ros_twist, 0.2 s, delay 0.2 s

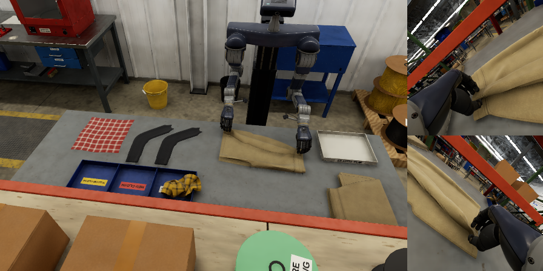R 366 -207 33, 39 0 -92, 92 0 39, 18, tips 15 30 124, 21 63 125, 4 64 125, -12 63 122, -28 63 110. L 496 206 32, 37 0 -93, -93 -1 -37, 18, tips 15 -30 124, 21 -63 125, 4 -64 125, -12 -63 122, -28 -64 109. Base. Camera 1606 -173 1183, -71 -11 -70, -14 99 -2

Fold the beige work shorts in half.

right_twist: {linear: {x: -0.030, y: 0.001, z: -0.004}, angular: {x: -0.02, y: 0.12, z: 0.00}}
right_gripper: {position: 0.030}
right_thumb: {thumb_x: 0.000, thumb_y: 0.000, thumb_z: 0.000}
right_index: {index_x: 0.000, index_y: 0.000, index_z: 0.000}
right_middle: {middle_x: 0.000, middle_y: 0.000, middle_z: 0.000}
right_ring: {ring_x: 0.000, ring_y: 0.000, ring_z: 0.000}
right_little: {little_x: 0.000, little_y: 0.000, little_z: 0.000}
left_twist: {linear: {x: -0.035, y: -0.004, z: -0.002}, angular: {x: -0.03, y: 0.16, z: 0.00}}
left_gripper: {position: 0.030}
left_thumb: {thumb_x: 0.000, thumb_y: 0.000, thumb_z: 0.000}
left_index: {index_x: 0.000, index_y: 0.000, index_z: 0.000}
left_middle: {middle_x: 0.000, middle_y: 0.000, middle_z: 0.000}
left_ring: {ring_x: 0.000, ring_y: -0.006, ring_z: 0.000}
left_little: {little_x: 0.000, little_y: 0.000, little_z: 0.000}
cmd_vel: {linear: {x: 0.000, y: 0.000}, angular: {z: 0.00}}
